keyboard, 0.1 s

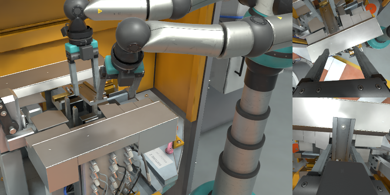R -142 609 919, 9 98 -15, -84 -1 -54, 52. L -50 536 788, -17 90 40, 96 6 28, 69. Camera 811, 3 57 82, 100 -5 0

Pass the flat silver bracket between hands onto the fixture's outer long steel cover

R> d6 s13 k1 l1 x10 L> a4 f4 w1 i1 q4 l1
